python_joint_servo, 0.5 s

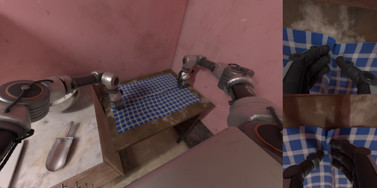R joints 72 58 -83 41 -90 78 -20, 601 -623 18, 0 -1 -100, -100 -5 0, 11, tips 0 -20 145, 23 9 146, 0 9 147, -23 10 146. L joints 90 -5 -121 49 -68 67 54, 603 -61 18, -1 0 -100, 100 6 -1, 9, tips 0 21 145, 23 -9 147, 0 -6 147, -23 -6 147. Torso joints 711. Base. Head -24 46. Camera 122 -32 603, 64 -28 -72, -41 -91 0
right.servo_j([1.257, 1.009, -1.450, 0.722, -1.577, 1.353, -0.347])
right.gripper.move(0.011)
right.move_thumb(0.000, -0.020, 0.145)
right.move_index(0.023, 0.009, 0.146)
right.move_middle(0.000, 0.009, 0.147)
right.move_ring(-0.023, 0.010, 0.146)
left.servo_j([1.566, -0.096, -2.117, 0.861, -1.184, 1.169, 0.934])
left.gripper.move(0.009)
left.move_thumb(0.000, 0.021, 0.145)
left.move_index(0.023, -0.009, 0.147)
left.move_middle(0.000, -0.006, 0.147)
left.move_ring(-0.023, -0.006, 0.147)
torso.move(0.711)
base.move(0.000, 0.000, 0.000)
head.move(-0.420, 0.800)

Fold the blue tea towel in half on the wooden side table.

right.servo_j([1.252, 0.994, -1.452, 0.694, -1.577, 1.356, -0.361])
right.gripper.move(0.000)
right.move_thumb(0.000, -0.013, 0.145)
right.move_index(0.023, 0.001, 0.146)
right.move_middle(0.000, 0.001, 0.146)
right.move_ring(-0.023, 0.002, 0.146)
left.servo_j([1.554, -0.103, -2.118, 0.840, -1.180, 1.175, 0.921])
left.gripper.move(0.000)
left.move_thumb(0.000, 0.011, 0.145)
left.move_index(0.023, -0.001, 0.147)
left.move_middle(0.000, -0.001, 0.147)
left.move_ring(-0.023, -0.001, 0.147)
head.move(-0.417, 0.799)
